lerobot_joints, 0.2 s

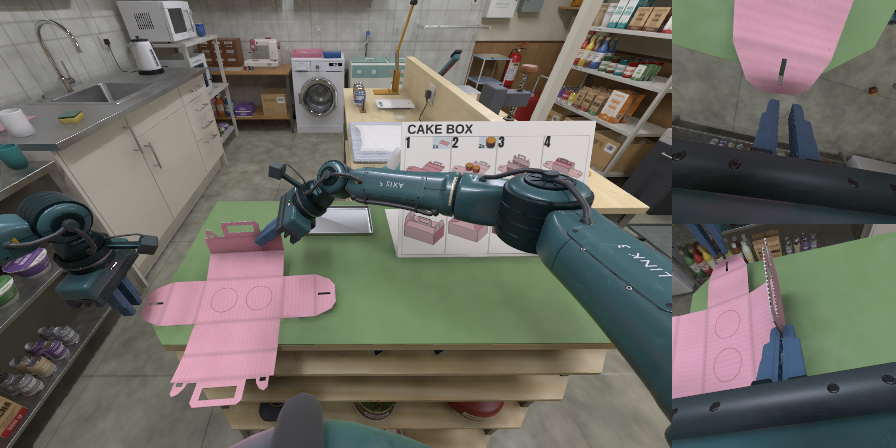R joints 83 14 -96 68 -54 43 -54, 549 100 958, 3 77 -64, 100 -4 0, 1. L joints 73 65 -80 100 -98 85 -57, 449 342 905, 0 -1 -100, -100 5 0, 12. Torso joints 405. Base. Head -6 39. Camera 114 -9 1343, 77 -8 -64, -11 -99 0
{"right_j1.pos": 83.3, "right_j2.pos": 14.5, "right_j3.pos": -95.9, "right_j4.pos": 67.8, "right_j5.pos": -54.3, "right_j6.pos": 42.6, "right_j7.pos": -53.8, "right_grip.pos": 1, "left_j1.pos": 72.9, "left_j2.pos": 64.6, "left_j3.pos": -80.4, "left_j4.pos": 100.4, "left_j5.pos": -97.8, "left_j6.pos": 85.5, "left_j7.pos": -57.2, "left_grip.pos": 11, "t1.pos": 404.9, "forward.pos": 0.0, "left.pos": 0.0, "turn_left.pos": 0.0, "pan.pos": -6.2, "tilt.pos": 39.4}

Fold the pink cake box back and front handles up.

{"right_j1.pos": 82.3, "right_j2.pos": 11.3, "right_j3.pos": -93.7, "right_j4.pos": 59.5, "right_j5.pos": -52.9, "right_j6.pos": 46.6, "right_j7.pos": -58.2, "right_grip.pos": 0, "left_j1.pos": 72.9, "left_j2.pos": 64.6, "left_j3.pos": -80.4, "left_j4.pos": 100.4, "left_j5.pos": -97.7, "left_j6.pos": 85.4, "left_j7.pos": -57.3, "left_grip.pos": 11, "t1.pos": 404.9, "forward.pos": -0.1, "left.pos": 0.2, "turn_left.pos": 0.0, "pan.pos": -6.2, "tilt.pos": 39.4}
